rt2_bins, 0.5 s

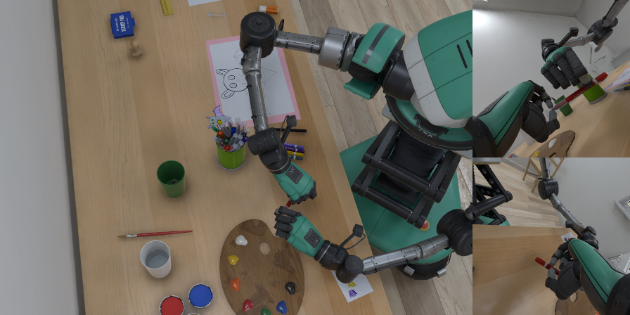R 464 -205 73, 1 0 -100, 1 100 0, 0, tips 15 36 107, 19 55 108, 6 45 63, -10 43 56, -22 42 51. L 554 -216 80, -1 -86 -50, 4 50 -86, 1, tips 19 -35 107, 19 -55 108, 6 -45 62, -10 -43 56, -22 -41 51. Camera 1096 22 1496, -39 -26 -88, -55 84 0

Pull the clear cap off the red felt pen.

0 128 128 128 128 128 128 255 129 129 127 128 128 128 128 128 128 128 128 128 128 128 128 133 129 128 128 128 128 255 128 127 127 128 128 128 128 128 128 128 128 128 128 128 128
